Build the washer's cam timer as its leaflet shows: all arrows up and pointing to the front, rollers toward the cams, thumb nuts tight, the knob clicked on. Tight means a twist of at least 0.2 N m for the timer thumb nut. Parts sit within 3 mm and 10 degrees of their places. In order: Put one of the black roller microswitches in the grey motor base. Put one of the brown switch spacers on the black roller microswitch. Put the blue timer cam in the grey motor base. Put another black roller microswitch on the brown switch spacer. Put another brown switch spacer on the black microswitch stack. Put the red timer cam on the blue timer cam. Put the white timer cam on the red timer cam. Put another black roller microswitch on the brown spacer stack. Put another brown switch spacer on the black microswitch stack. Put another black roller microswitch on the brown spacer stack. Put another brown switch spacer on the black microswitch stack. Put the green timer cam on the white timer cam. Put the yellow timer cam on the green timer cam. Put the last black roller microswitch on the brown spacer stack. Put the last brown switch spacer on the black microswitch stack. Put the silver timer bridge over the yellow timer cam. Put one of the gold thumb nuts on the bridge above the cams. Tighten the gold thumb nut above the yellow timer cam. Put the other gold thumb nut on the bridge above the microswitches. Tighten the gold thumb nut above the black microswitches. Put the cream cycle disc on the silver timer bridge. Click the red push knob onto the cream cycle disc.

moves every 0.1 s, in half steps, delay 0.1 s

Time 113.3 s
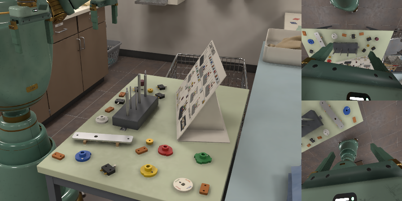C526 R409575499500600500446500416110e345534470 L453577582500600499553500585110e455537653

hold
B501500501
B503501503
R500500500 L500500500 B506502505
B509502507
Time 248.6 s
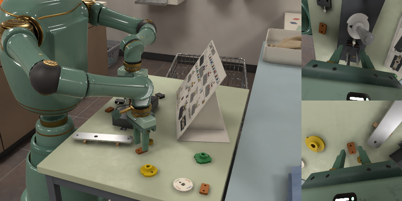C526 R492659487500600500445500583040e429582457 L482643547499600500594501466053e495590619

L499480501
L497466500
L497452500
L500446500
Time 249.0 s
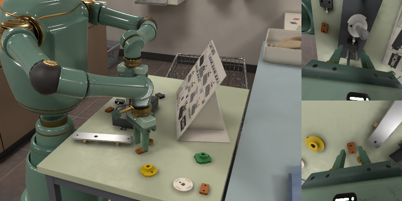C526 R492659487500600500445500583040e429582457 L482638547499600499594501466053e495587618

L500446500
L500454500
L499464501
L499480501
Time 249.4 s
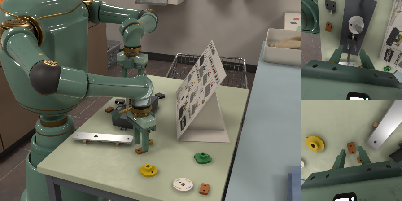C526 R492659487500600500445500583040e429582457 L482627547499600499594500466053e496578618

hold
hold
L493498504500500500488
L484496509
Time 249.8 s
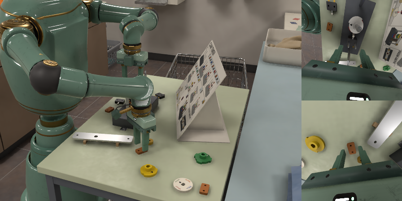C526 R492659487500600500445500583040e429582457 L482626547499600499594501466053e497576618

L471492519501504499500
L459490527500506500500e502494511
L448494532500508500500e504498516
L440502539500508500500e504498513
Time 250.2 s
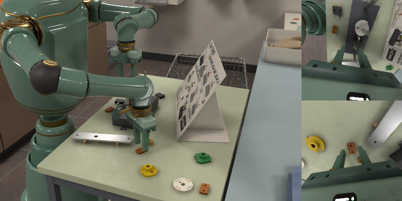C526 R492659487500600500445500584040e429582457 L475624552500600499593500463041e497575620

L436512540500508500500e502504511
L436524537501510501500
L445542529501510501500
L455558522501510501500
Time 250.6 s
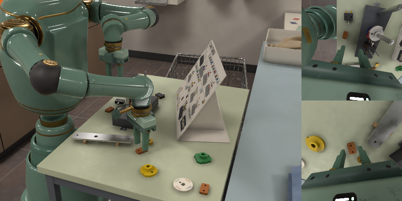C526 R492659487500600500445500583040e429582457 L462628560500600499590500456041e498576622

L470568517501510501500
L481574512500510500500e490570507
L490574507500508500500e487574509
L494572505500506500500
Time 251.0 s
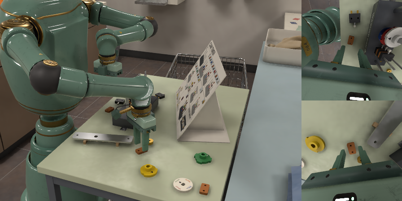C526 R492659487500600500445500583040e429582457 L456644563499600500587501450041e496588623

L497564506500504500500
L497554503
L499538501
L499522501
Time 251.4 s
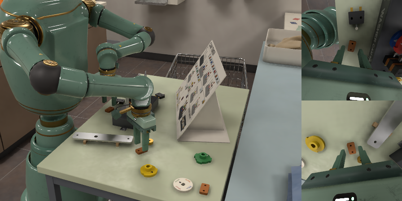C526 R492659487500600500445500583040e429582457 L455657563499600500585501448041e493600625

L499510501
hold
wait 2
L500500500
L499504499
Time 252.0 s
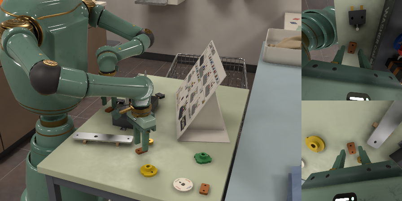C526 R492659487500600500445500584040e429582457 L455659564499600500585501448041e492602626

L499508499
L499510499
L499510499
L499508499
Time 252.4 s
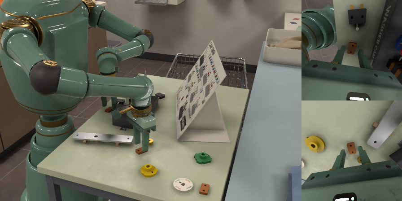C526 R492659487500600500445500583040e429582457 L455661563499600500586501448041e492603625

L500508500
L500508500
L500506500
L497504500
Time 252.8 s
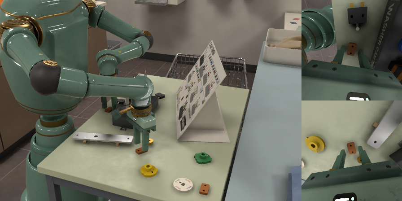C526 R492659487500600500445500583040e429582457 L455663563499600500585501448041e491605626

L497504500e496512504
hold
L501502501
hold
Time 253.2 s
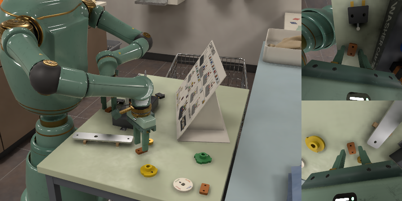C526 R492659487500600500445500583040e429582457 L455664563499600500585501448041e490606626

hold
hold
L497498500500502500470
hold
L500500500
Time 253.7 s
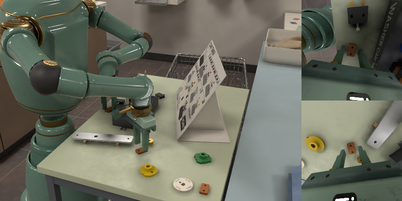C526 R492659487500600500445500583040e429582457 L455664563499600500585501448033e490607626

hold
hold
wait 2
L500496500
L499494501
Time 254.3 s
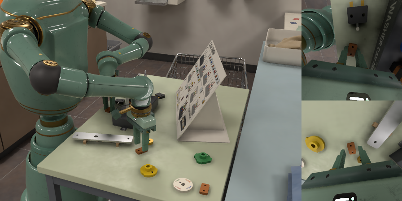C526 R492659487500600500445500583040e429582457 L455664563499600500585501447024e490606626

L499488501
L499480501
L497472500
L497468500
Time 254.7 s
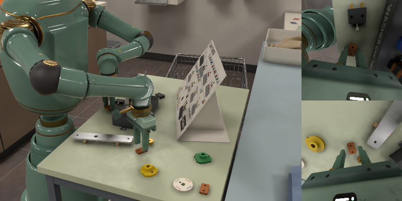C526 R492659487500600500445500583040e429582457 L455661563499600500585501447024e491604626

L497460500500502500500
L499454501500506500500
L499450501500514500500
L499448501500522500500
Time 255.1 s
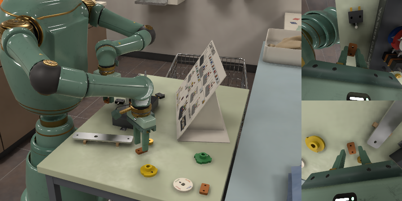C526 R492659487500600500445500583040e429582457 L455652563500600500583500445024e494598624

L500446500500530500500e507468493
L500446500500534500500e506470495
L503446497500536500500e507466493
L504446496500536500500e506466492
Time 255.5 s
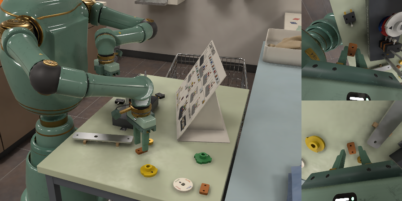C526 R492659487500600500445500583040e429582457 L455640563500600499568500427024e496590623

L509448495501534499500e505468493
L514450492501534499500
L520456487501536501500
L528460480500536500500
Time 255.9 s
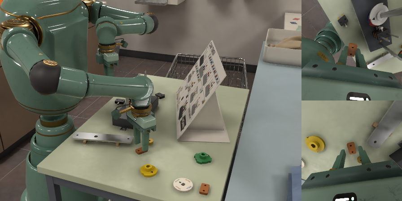C526 R492659487500600500445500583040e429582457 L458629561500600500547500412024e497583622

L534468477500536500500
L536472475500536500500
L541478473499534499500
L545484472499534499500e496514490
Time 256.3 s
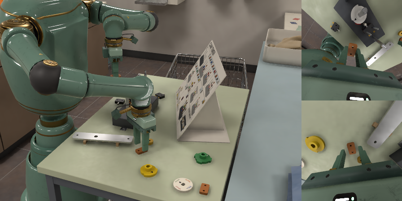C526 R492659487500600500445500583040e429582457 L465622556499600501521501402024e497580620

L546490474500536500500e495520488
L545496478500536500500e495522488
L543504479499534499500
L539510480499534499500
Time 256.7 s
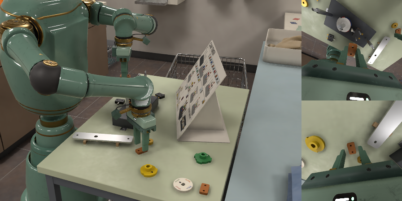C526 R492659487500600500445500583040e429582457 L475621551499600501494501400024e496584618

L533514483499534499500
L523518487499530499500
L513520493499524499500e494518500
L503520497499516499500e497510503
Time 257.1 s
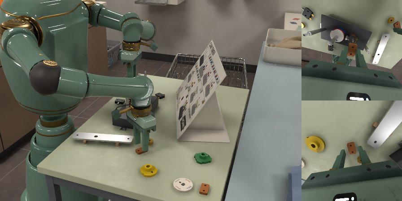C526 R492659487500600500445500584040e429583457 L482624547499600501471500404024e494590615

L499514501499508499500
L499508501
hold
hold
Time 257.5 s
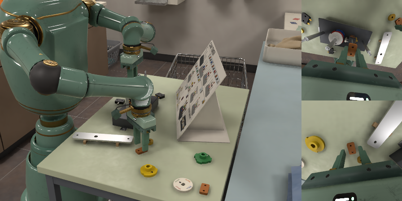C526 R492659487500600500445500583040e429582457 L482627547500600500465500406024e493592616

hold
L499500501
L499502501
hold
L501502501
L501504501
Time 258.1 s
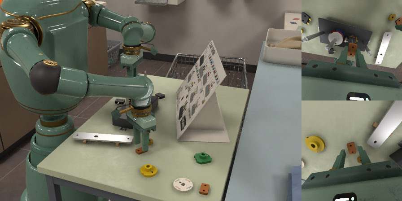C526 R492659487500600500445500583040e429582457 L482627547500600500465500406024e493592616

L499506501
L499506501
L499506501
L499506501
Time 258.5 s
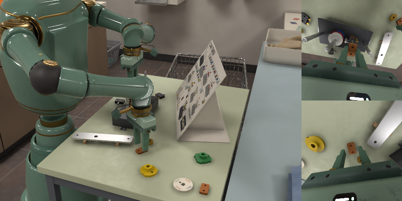C526 R492659487500600500445500583040e429582457 L482629547500600500465500406024e493593616

L497508500
L497508500
L499510501
L499510501
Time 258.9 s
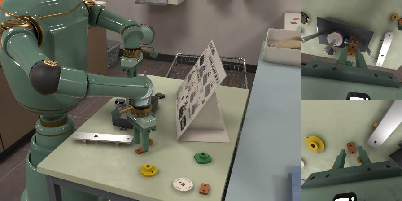C526 R492659487500600500445500583040e429582457 L482630547500600500465500406024e493594616

L500510500
L499510499
L499508499
L500508500
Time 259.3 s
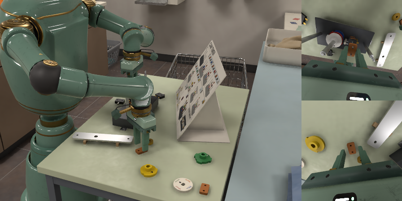C526 R492659487500600500445500583040e429582457 L482633547500600500465500406024e492597616

L499510501
L499510501
L499510501
L499510501
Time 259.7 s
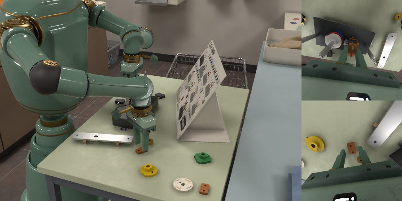C526 R492659487500600500445500583040e429582457 L482635547500600500465500406024e492598617

L499510501
L499510501
L500508500
L500508500
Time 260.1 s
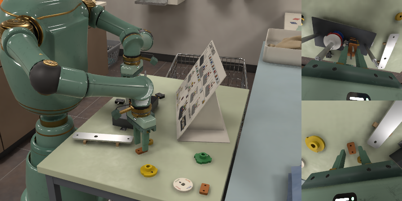C526 R492659487500600500445500583040e429582457 L482638547500600500465500406024e491600617

L500510500
L501510501
L501506501
L500504500
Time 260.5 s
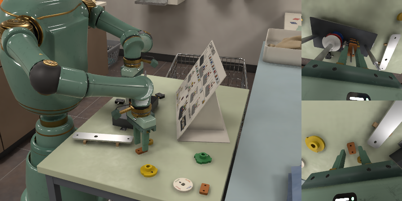C526 R492659487500600500445500583040e429582457 L482640547500600500465500406024e490602617

hold
L499502501
hold
hold
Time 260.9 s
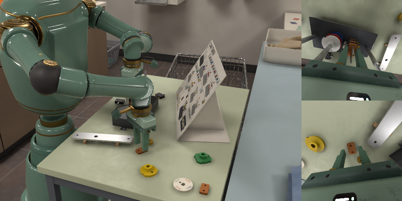C526 R492659487500600500445500583040e429582457 L482640547500600500465500406024e490603617

hold
L500498500500500500514
L500498500500500500508
hold
hold
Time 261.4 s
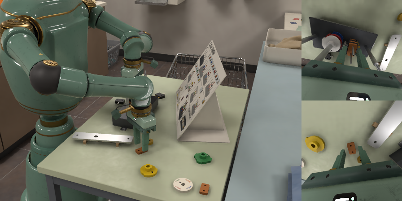C526 R492659487500600500445500583040e429582457 L482640547500600500465500406032e490603617

L499484501e503492497
L499456501e512470495
L499438501
L500434500
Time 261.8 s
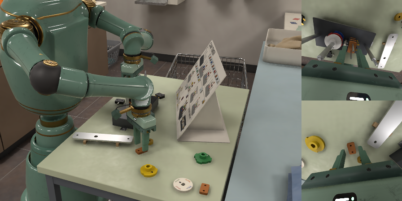C526 R492659487500600500445500583040e429582457 L482634547500600500465500406032e491600617

L500450500
L499476499
hold
hold
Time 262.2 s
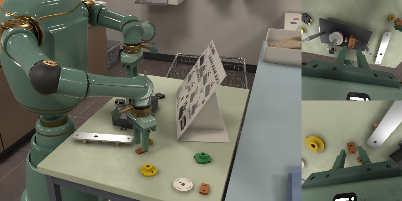C526 R492659487500600500445500584040e429582457 L482626547500600500465500406032e494591616

hold
L496498504500502500500
L493496507500504500500
L488496511500512500500
L481496515500520500500
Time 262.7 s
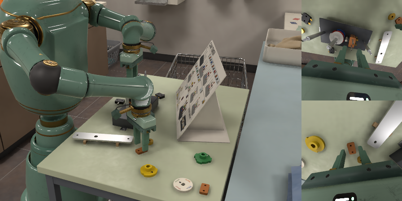C526 R492659487500600500445500583040e429582457 L482626548500600500464500407032e494590616

L472494520500528500500
L468492524500534500500
L466492531500536500500
L464494538501536501524e508490523
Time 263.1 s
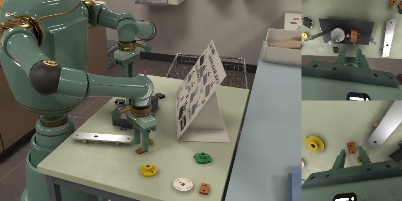C526 R492659487500600500445500583040e429582457 L476625552500600500446500416032e495591619

L466498545503536500500
L469502553500538500500
L475506556500538500500e507502543
L479510557501538501500e507500546
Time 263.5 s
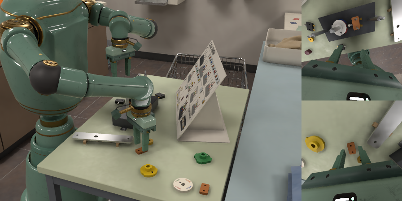C526 R492659487500600500445500583040e429582457 L469624561500600500425500434056e496590625

L485514555501536501500e501512545
L491520552501536501500
L492530548501538499500e492528548
L492540545501538499500e490532545
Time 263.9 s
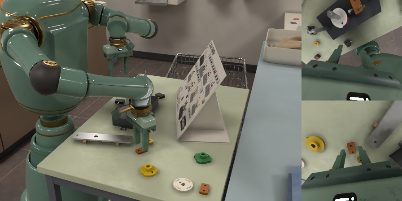C526 R492659487500600500445500584040e429582457 L466627573500600500410500457056e496593635

L494546535501536501500e481548539
L496550525501536501500e476558533
L499554517500536500500e475550526
L498556513501536499500e474550522
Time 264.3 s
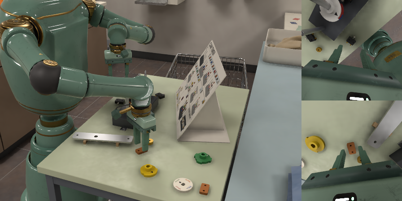C526 R492659487500600500445500583040e429582457 L465637580500600500401500484056e492603644

L497556506500536500500e468554516
L497554503499536499500e467552514
L499548501499530499500e472540514
L499542501500524500500
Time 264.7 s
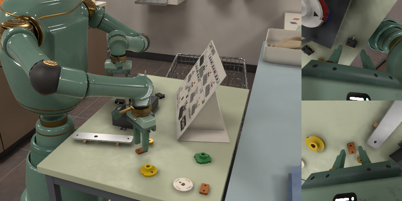C526 R492659487500600500445500583040e429582457 L465650582500600500401500512056e486614648

L499534501500516500500
L500526500
L500518500
L497510500
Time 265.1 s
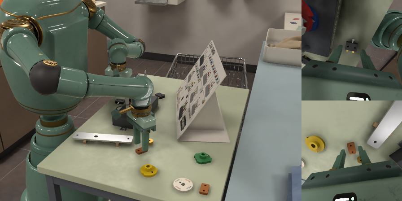C526 R492659487500600500445500584040e429582457 L465657582500600500403500524056e481621650

L497504500
hold
L500500500
hold
L500500500500502500500
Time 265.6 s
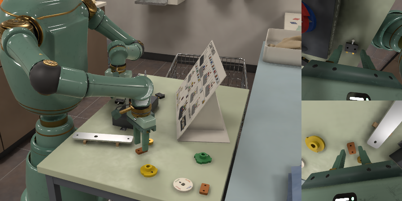C526 R492659487500600500445500583040e429582457 L465659582500600500403500524056e480622651

L500504500
L501508499
L501510499
L500510500
